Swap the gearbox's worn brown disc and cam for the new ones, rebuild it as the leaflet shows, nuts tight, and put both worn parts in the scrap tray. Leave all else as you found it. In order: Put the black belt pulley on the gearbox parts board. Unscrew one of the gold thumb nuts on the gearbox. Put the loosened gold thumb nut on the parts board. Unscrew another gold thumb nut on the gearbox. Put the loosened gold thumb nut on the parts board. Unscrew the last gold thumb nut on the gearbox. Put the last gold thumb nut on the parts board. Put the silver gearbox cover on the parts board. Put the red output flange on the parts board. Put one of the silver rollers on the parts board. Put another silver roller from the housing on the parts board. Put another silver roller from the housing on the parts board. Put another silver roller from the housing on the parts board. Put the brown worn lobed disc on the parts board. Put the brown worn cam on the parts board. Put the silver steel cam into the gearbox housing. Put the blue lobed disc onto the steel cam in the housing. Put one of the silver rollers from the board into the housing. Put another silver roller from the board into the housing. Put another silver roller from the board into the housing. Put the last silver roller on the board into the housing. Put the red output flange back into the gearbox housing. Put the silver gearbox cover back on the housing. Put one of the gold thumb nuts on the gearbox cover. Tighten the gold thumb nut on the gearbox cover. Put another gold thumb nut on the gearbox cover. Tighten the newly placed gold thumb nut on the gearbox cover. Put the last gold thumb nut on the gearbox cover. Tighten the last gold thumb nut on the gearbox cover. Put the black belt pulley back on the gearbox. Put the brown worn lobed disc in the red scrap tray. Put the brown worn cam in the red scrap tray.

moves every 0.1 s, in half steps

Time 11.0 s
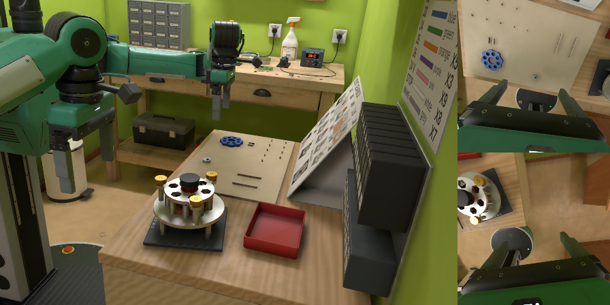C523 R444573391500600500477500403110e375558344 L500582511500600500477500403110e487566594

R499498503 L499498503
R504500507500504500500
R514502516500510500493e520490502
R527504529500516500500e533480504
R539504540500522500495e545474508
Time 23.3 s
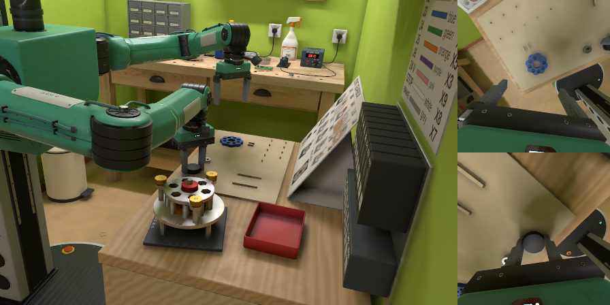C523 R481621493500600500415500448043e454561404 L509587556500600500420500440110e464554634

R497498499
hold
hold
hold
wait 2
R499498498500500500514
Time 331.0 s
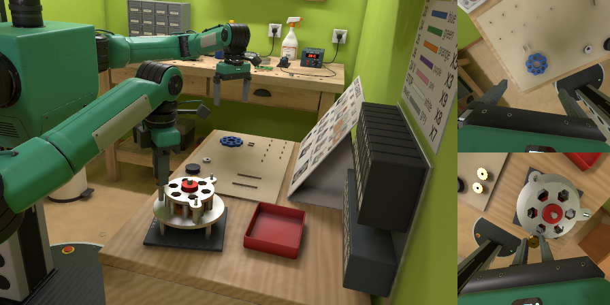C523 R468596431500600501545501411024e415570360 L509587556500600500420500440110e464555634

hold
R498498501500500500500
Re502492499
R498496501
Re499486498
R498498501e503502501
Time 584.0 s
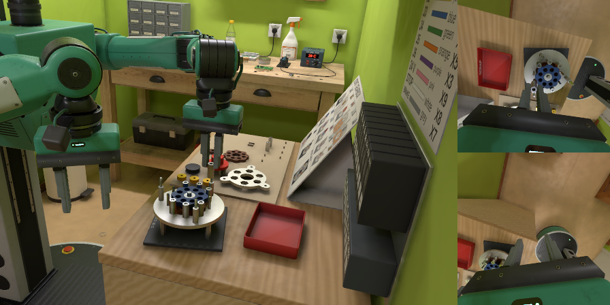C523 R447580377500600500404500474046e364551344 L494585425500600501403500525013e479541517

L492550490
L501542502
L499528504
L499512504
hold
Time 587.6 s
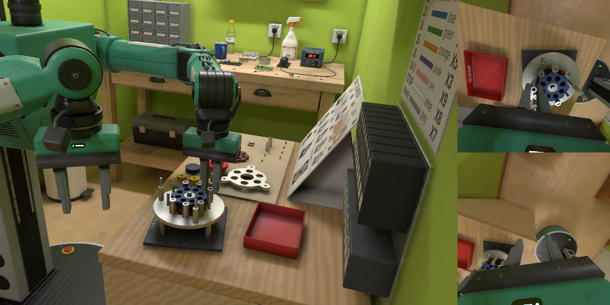C523 R447581377500600500404500474046e364551344 L495598424500600500403500526013e479549516

L499508503
L497508503
L497508503
L499508503
L499508503
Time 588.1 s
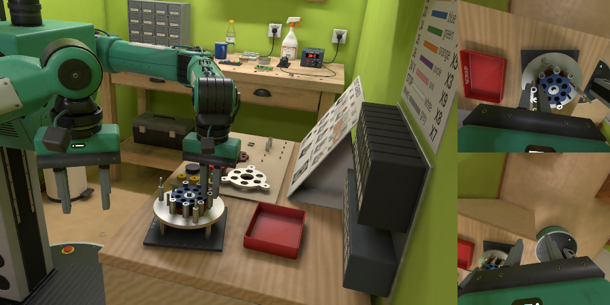C523 R447581377500600500404500474046e364551344 L495601424500600500403500526013e479551517

L499506503
L497504503
L499502503
L499502503
hold
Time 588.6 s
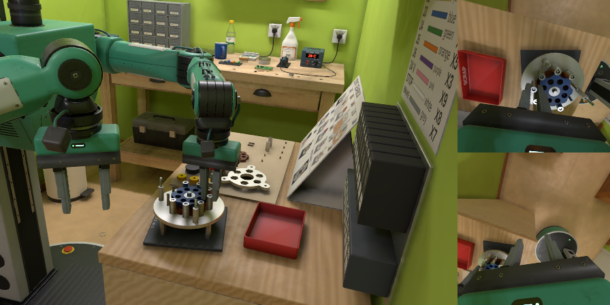C523 R447581377500600500404500474046e364551344 L495602424500600500403500526013e479552517

L499500503
L498500501
hold
hold
L499500503
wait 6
L499500503500500500515
L499500503500500500509
L499498503
hold
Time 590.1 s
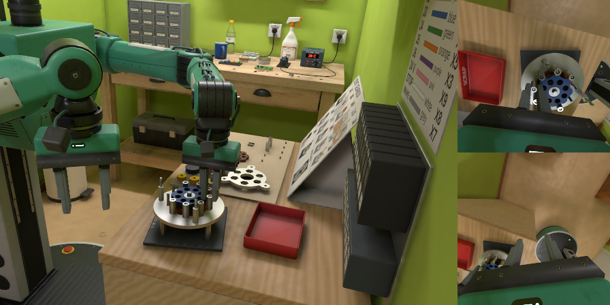C523 R447581377500600500404500474046e364551344 L495602424500600500403500526014e479552516

hold
hold
hold
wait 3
L499480503
L499460503500500500504
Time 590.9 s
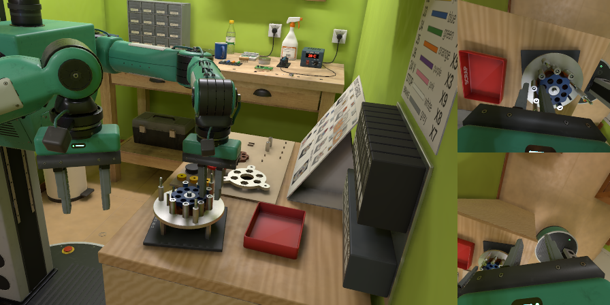C523 R447581377500600500404500474046e364551344 L495600424500600500403500526022e479552516

L497438503
L498426507
L509432527498498501500e506464517
Re502500499 L521452550500496500500
L530478570500494500500
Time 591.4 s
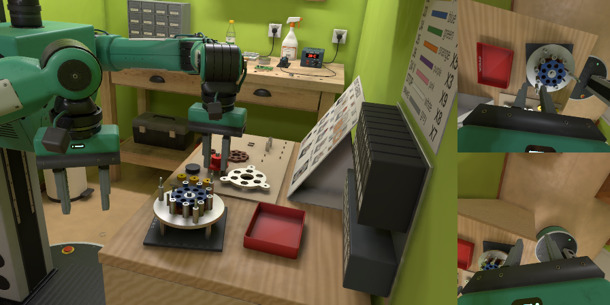C523 R447580377500600500404500474046e364552344 L498585431500600500403500524026e481543521

L530494578500494500500
L532506582501494502503
L531502580501494502500
L531502580500492500496
L531504580500492500500
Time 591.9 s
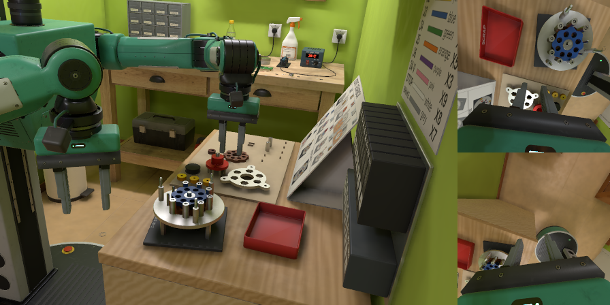C523 R447581377500600500404500474046e364551344 L507586452500600500402500518029e488545541

L531504580500494500500
L531504580500494500506
L531502580500494500500e508502567
Re504502501 L531502580501494502500
L534500582500494500500
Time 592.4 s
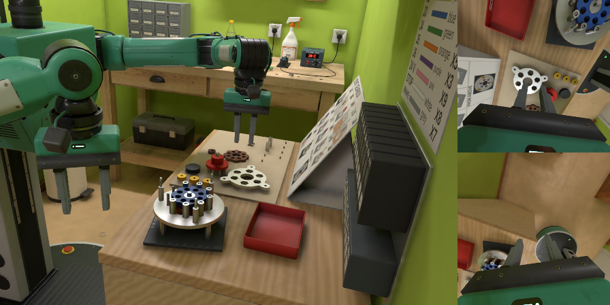C523 R447580377500600500404500474046e364552344 L515587472500600500401500512025e491546560

L532502582500494500500
L530506583500494500500
L531502580500494500500
L531502580500494500500
L531502580500494500500
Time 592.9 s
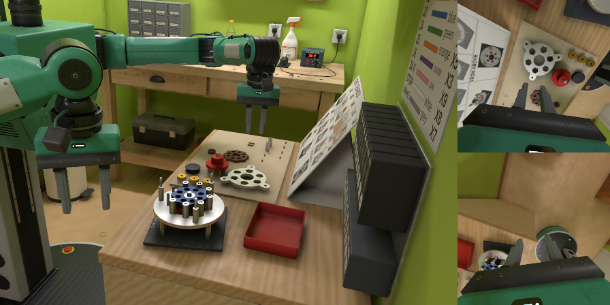C523 R447581377500600500404500474046e364551344 L524589493500600499400500507025e491548578

L531504580502494499500
L531504580502492499500
L531504580501492502500e488500553
Re504500501 L532504582501494502504
L534506582500494500500e487502549
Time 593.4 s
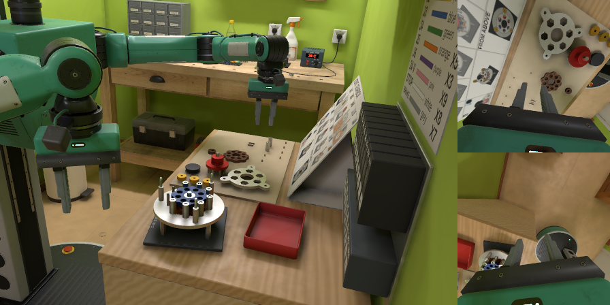C523 R447581377500600500404500474046e363550344 L533590514499600500400499501029e488549593

Re506508500 L533510580500494500497
L530512576499494498500e485504543
L523532575
L520538567
L513554557
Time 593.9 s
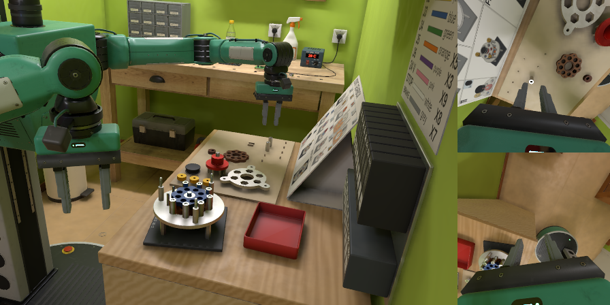C523 R447580377500600500404500474046e364551344 L540598533500600500400500497026e483553605

L506560536
L501558515
L499544503
L498530501e501508496
Re504500501 L498514501
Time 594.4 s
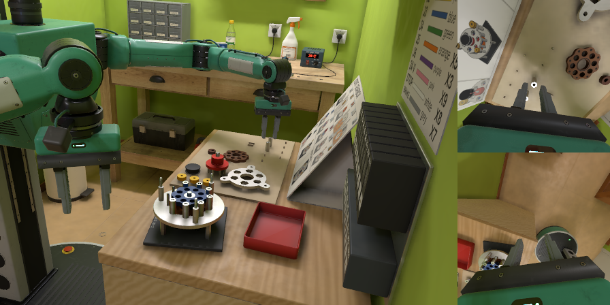C523 R447580377500600500404500474046e364550344 L541610536500600500400500497026e482558608

Le503500495
Re508510499
hold
hold
hold
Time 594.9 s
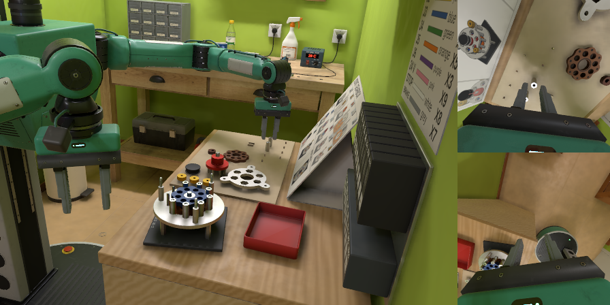C523 R447580377500600500404500474046e364551344 L541610536500600500400500497026e482559609

hold
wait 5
L498504501
L496510501
L496512501
L499512503
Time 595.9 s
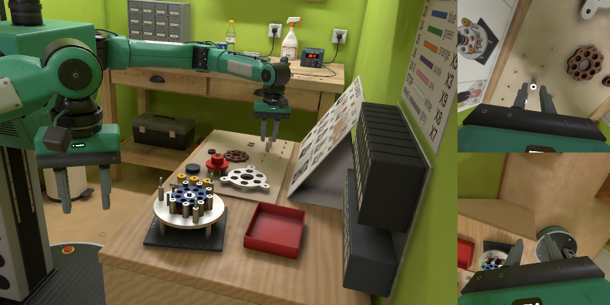C523 R447580377500600500404500474046e364551344 L540612536500600500400500497026e482560609

L499512503
L498512501
hold
hold
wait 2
L499498503500500500496
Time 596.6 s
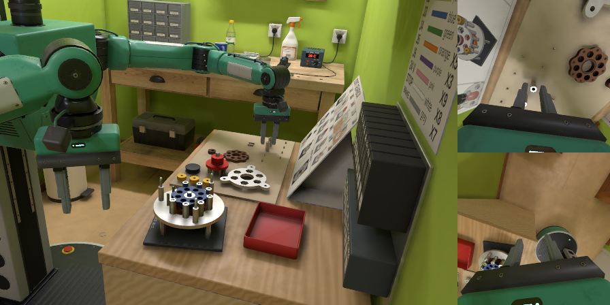C523 R447580377500600500404500474046e364551344 L540614536500600500400500497026e481561609

hold
L498498501500500500496
hold
L498498501500500500496
hold
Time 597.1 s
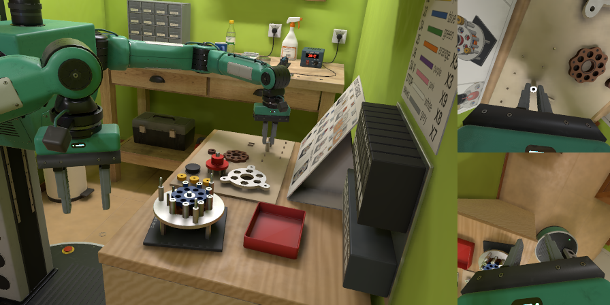C523 R447580377500600500404500474046e364551344 L540614536500600500400500497015e482561608

L499500503500500500496
hold
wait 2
L498500501500500500497
L498496501500500500497
L498482501500500500497
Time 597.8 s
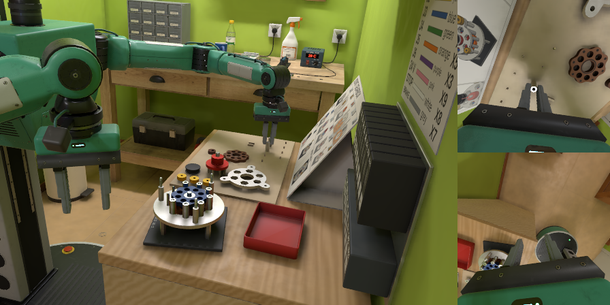C523 R447580377500600500404500474046e364551344 L540614536500600500400500497013e482561608

L497462499500500500497e503480497
L492442490500500500497
L486430477500498500497
L478428461500498500497
L473434452500500500497
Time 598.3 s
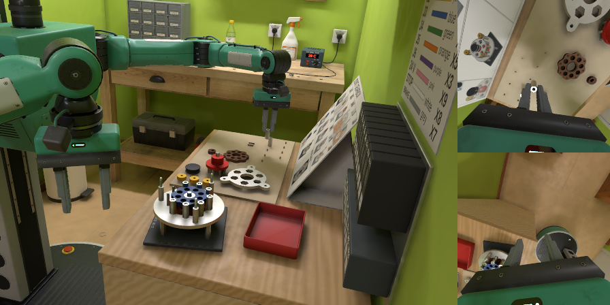C523 R447580377500600500404500474046e364552344 L538600531500600500400500496013e483554606

L473438450500500500497
L473438450500498500497e514470466
Re502494499 L468444448500498500497
L463454441500500500497
L459474436500500500497e513486458
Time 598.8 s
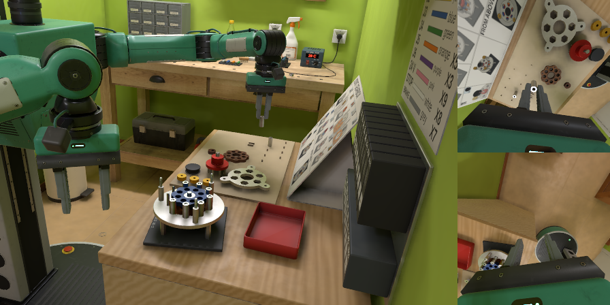C523 R447581377500600500404500474046e364551344 L530586517500600500400500496013e486548597

L456484432498498501497
L452494432498498501506
L451498430
L451496430
L452494432500500500500e509492446
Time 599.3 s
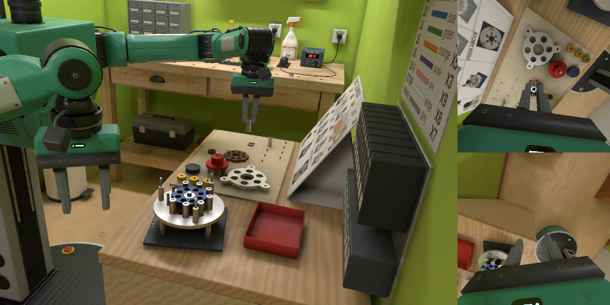C523 R447581377500600500404500474046e364550344 L520584500500600500400500495013e490547585

L452494432
L454492431500498500500
L454494431
L454496431
L454498431
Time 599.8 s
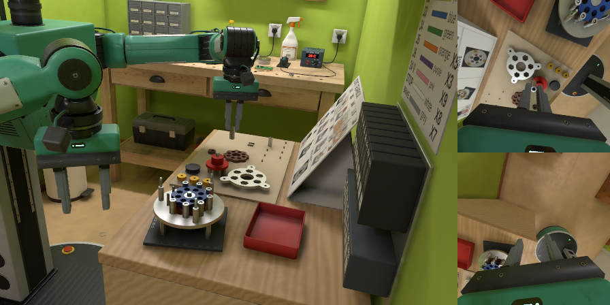C523 R447580377500600500404500474046e364551344 L507583481500600501400500494013e491545569

L456496430497498499500e499492435
L456496430
L454494433
L452494434500500500500
L452494434500498500500
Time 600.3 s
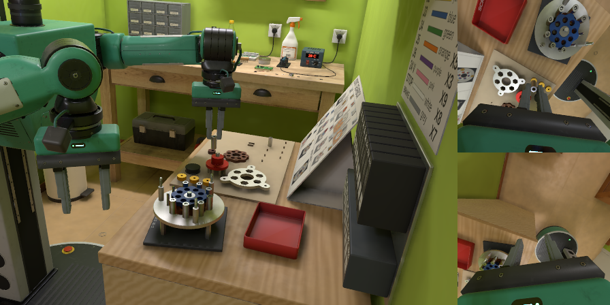C523 R447581377500600500404500474046e364551344 L496582462500600500400500493013e490543552

L452494432
L452494432e482490428
Re502498499 L454494431
L454496431
L454494431498498501500
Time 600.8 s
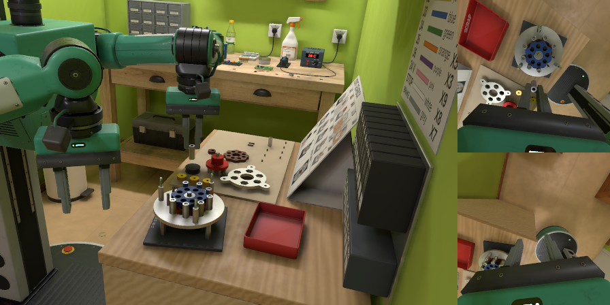C523 R447580377500600500404500474046e364551344 L482581441500600500400500492013e486540533

L454500433
L460508437
L463522447
L477540470
L489548491
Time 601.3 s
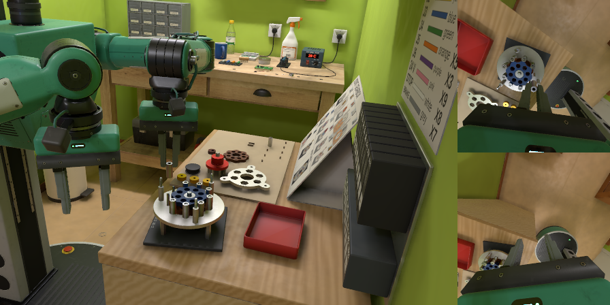C523 R447581377500600500404500474046e364551344 L473586426500600500400500491013e480543518

L499542503
L499528504
L497514503
hold
L499498503
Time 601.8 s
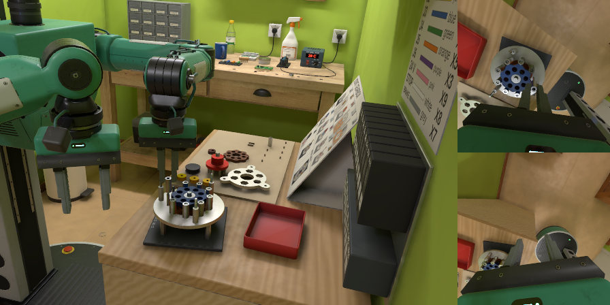C523 R447581377500600500404500474046e364551344 L472593426499600500400499491013e480547519

hold
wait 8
L497498503
L497500503501498497500
L497500503
L496500501
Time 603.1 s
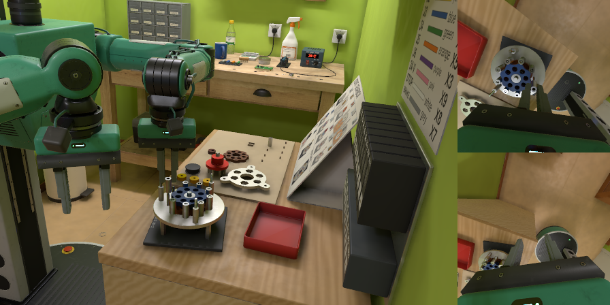C523 R447581377500600500404500474046e364551344 L472593426501600500400501490013e480547519

L499502503
L499502503
L499502503
L497504503
L499504503
